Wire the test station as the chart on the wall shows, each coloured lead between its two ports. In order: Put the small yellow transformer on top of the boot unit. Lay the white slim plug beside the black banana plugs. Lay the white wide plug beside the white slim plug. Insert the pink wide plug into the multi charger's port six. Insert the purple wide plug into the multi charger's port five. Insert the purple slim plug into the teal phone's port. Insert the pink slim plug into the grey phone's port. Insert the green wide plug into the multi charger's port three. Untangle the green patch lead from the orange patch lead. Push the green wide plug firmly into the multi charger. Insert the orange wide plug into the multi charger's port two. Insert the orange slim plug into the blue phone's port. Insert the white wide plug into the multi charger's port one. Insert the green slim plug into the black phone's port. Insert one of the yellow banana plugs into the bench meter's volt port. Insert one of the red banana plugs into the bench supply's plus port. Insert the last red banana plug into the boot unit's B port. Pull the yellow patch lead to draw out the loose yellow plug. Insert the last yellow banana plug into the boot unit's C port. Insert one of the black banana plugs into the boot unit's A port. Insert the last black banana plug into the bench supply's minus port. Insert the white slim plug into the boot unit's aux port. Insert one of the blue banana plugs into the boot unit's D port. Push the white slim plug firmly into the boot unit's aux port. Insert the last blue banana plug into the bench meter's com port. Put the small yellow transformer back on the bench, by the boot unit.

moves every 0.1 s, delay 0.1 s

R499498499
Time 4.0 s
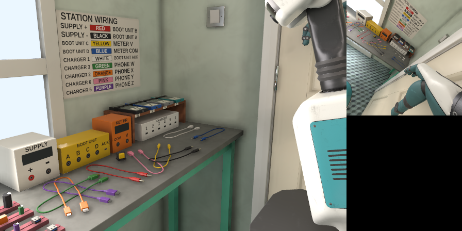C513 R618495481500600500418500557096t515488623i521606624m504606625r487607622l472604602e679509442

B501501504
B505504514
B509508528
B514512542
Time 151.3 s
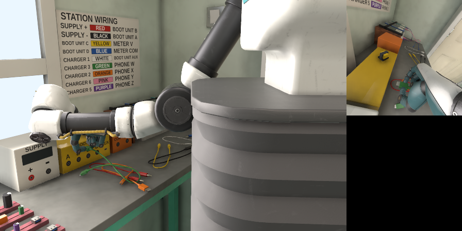C513 R437572451487596526566489575005t519532606i518559608m507544565r490542558l478541553e503531402

R500442499500475501500t499504497i501493496m500501498r500501498
R498443495500473501500t499505497i501492496
R496445493500471501500t500506497l501500499
R495445491501470502500t499505497
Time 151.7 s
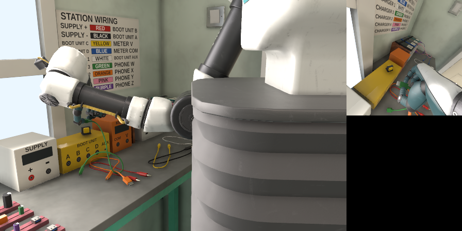C513 R436550451478596519536490593005t518532606i518559608m507545563r490543556l478541552e511535402

R496445489501470504500t499502498i501495497
R496445486502472508500t499501499
R495445485501476513500m500499501r500500501l500500501
R495444484500478517500
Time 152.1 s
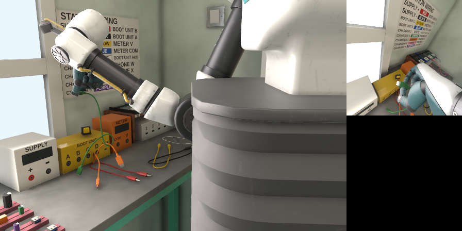C513 R434530446465593509499490599005t518532606i518559608m507545563r490543556l478541551e513535401

R496443484498480518500i501496498
R496444484497483518500
R496445485497486518500
R496445486496490517500
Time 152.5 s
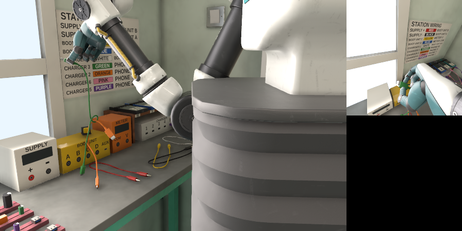C513 R431508440443582495476490597005t518532606i518559608m507544564r490543557l478541552e511535401

R496446487496494515500
R495448488497498511500
R495454490498499507500
R496465492
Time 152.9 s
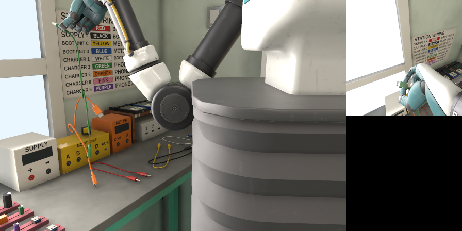C513 R429487435430570486471490595005t518532606i518559608m507544564r490543557l478541552e501529400

R497476495
R499488497
hold
hold
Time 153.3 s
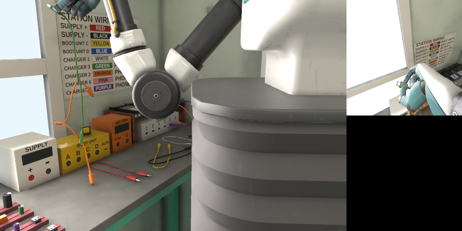C513 R428479434429569485471490595005t518532606i518559608m507544564r490543557l478541552e492523398

hold
hold
hold
hold
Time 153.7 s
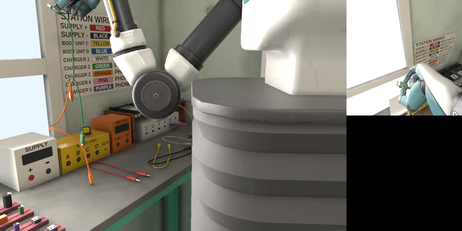C513 R428479434429569486471490595005t518532606i518559608m507544564r490543557l478541552e492523398

hold
hold
hold
hold
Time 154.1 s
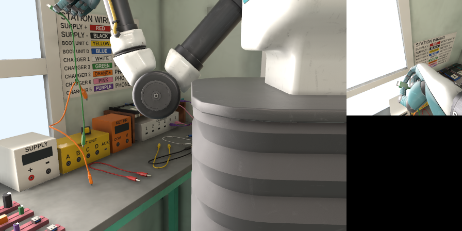C513 R428480434429569485471490595005t518532606i518559608m507544564r490543557l478541552e492523398

hold
hold
hold
hold
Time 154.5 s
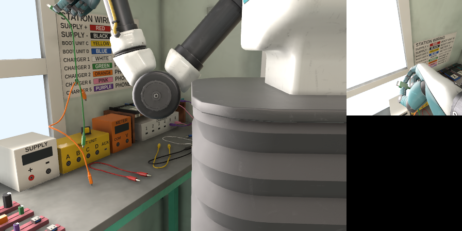C513 R428480434429569486471490595005t518532606i518559608m507544564r490543557l478541552e492523398

hold
hold
hold
hold
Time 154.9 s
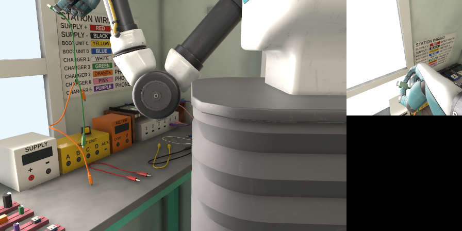C513 R428480434429569486471490595005t518532606i518559608m507544564r490543557l478541552e492523398

hold
hold
hold
hold
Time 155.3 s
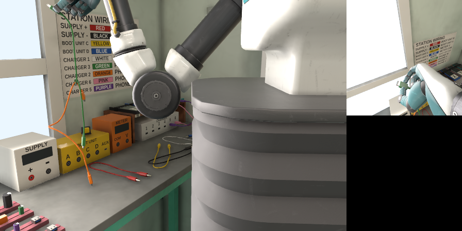C513 R428480434429569486471490595005t518532606i518559608m507544564r490543557l478541552e492523398

hold
hold
hold
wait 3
B498496498
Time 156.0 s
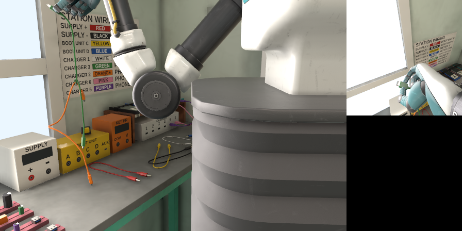C513 R428480434429569486471490595005t518532606i518559608m507544564r490543557l478541552e492523398

B494488495
B490479492
B486471489
B484466487
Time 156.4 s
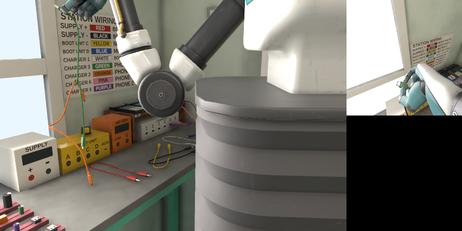C513 R432479440429569487472490596005t518532606i518559608m507544564r490543557l478541552e496523404

B482462485
B482462485
B482464486
B484468487
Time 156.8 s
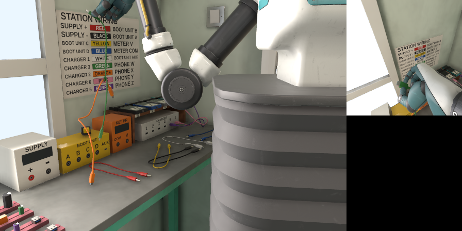C513 R445480462428569490477490597005t518532606i518559608m507544564r490543557l478541552e506523420

B487474489
B491481492
B495490496
hold
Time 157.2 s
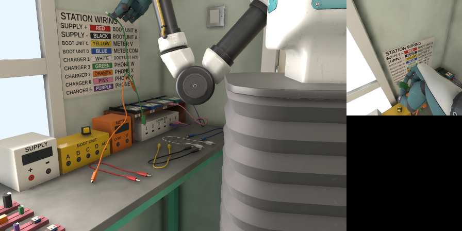C513 R454479475428569492479490597005t518532606i518559608m507544564r490543557l478541552e514523431

hold
hold
hold
hold
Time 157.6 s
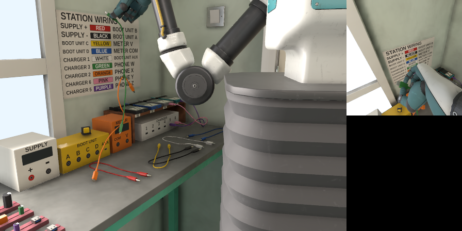C513 R453479474428569492479490597005t518532606i518559608m507544564r490543557l478541552e514523432

hold
hold
hold
hold
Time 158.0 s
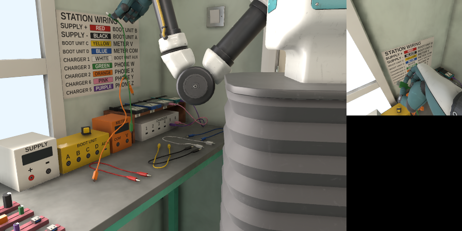C513 R454480475428569492479490597005t518532606i518559608m507544564r490543557l478541552e515523433

hold
hold
hold
hold
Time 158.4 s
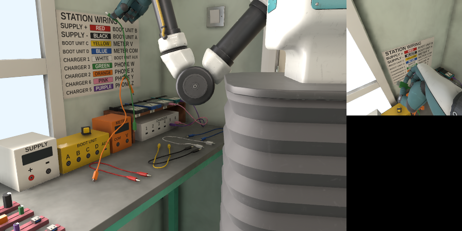C513 R453479474428569492479490597005t518532606i518559608m507544564r490543557l478541552e514523433

hold
hold
hold
hold
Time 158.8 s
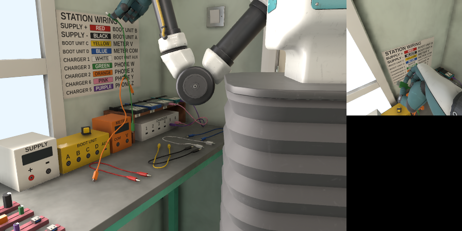C513 R453480474428569492479490597005t518532606i518559608m507544564r490543557l478541552e514523433

hold
hold
hold
hold
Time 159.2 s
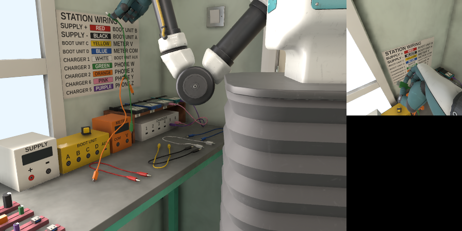C513 R453480474428569492479490597005t518532606i518559608m507544564r490543557l478541552e514523433

hold
hold
hold
hold
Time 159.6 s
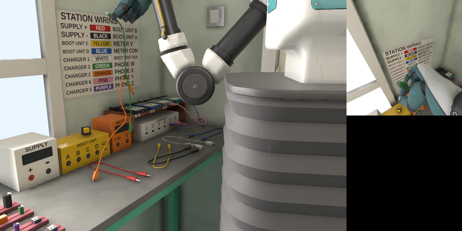C513 R453480474428569492479490597005t518532606i518559608m507544564r490543557l478541552e514523433

hold
hold
hold
R501506501501500498500
